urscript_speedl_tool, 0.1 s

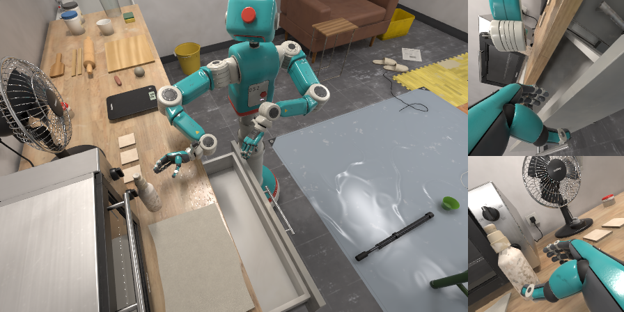R -244 601 440, -35 10 -93, -94 -9 34, 51, tips 10 1 82, 14 61 83, 3 61 83, -8 61 80, -18 62 71. L 18 691 580, -3 96 -28, 77 20 60, 51, tips 10 0 82, 14 -61 83, 3 -61 83, -8 -62 80, -19 -63 71. Camera 1588, -4 77 63, 100 6 0

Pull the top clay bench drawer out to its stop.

speedl(in_tool([0.000, 0.000, 0.000, 0.00, 0.00, 0.00]), a=5) # right
rq_move(49) # right
set_thumb([0.000, 0.000, 0.000]) # right
set_index([0.000, 0.000, 0.000]) # right
set_middle([0.000, 0.000, 0.000]) # right
set_ring([0.000, 0.000, 0.000]) # right
set_little([0.000, 0.000, 0.000]) # right
speedl(in_tool([0.044, -0.037, 0.000, -0.26, -0.37, 0.66]), a=5) # left
rq_move(52) # left
set_thumb([0.000, 0.000, 0.000]) # left
set_index([0.000, 0.000, 0.000]) # left
set_middle([0.000, 0.000, 0.000]) # left
set_ring([0.000, 0.000, 0.000]) # left
set_little([0.000, 0.000, 0.000]) # left
